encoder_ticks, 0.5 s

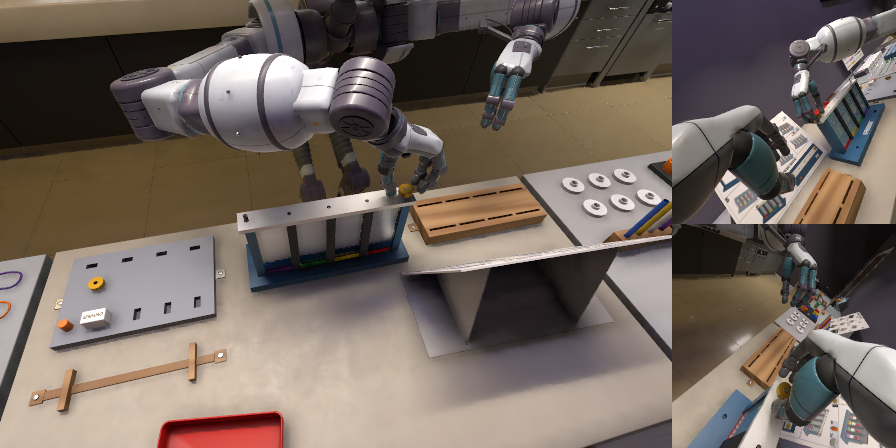R joints -43 134 97 91 123 -75 -42, 751 -127 198, 2 3 -100, 4 100 3, 39, tips 22 28 153, 30 88 155, 6 88 154. L joints 145 67 -89 125 88 -39 21, 681 124 243, 32 -32 -89, -62 64 -45, 31, tips 21 -32 153, 30 -83 155, 6 -84 155. Torso joints 282. Camera 1136 -459 669, -57 27 -78, 40 91 2
1564,3569,3153,3085,3451,1193,1575,39,22,28,153,30,88,155,6,88,154,3703,2811,1033,3467,3047,1601,2286,31,21,-32,153,30,-83,155,6,-84,155,282

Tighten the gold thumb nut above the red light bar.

1548,3678,3161,2921,3567,934,1190,38,22,29,153,30,86,155,6,87,154,3711,2811,1023,3467,3047,1606,2287,31,21,-32,153,30,-83,155,6,-83,155,283
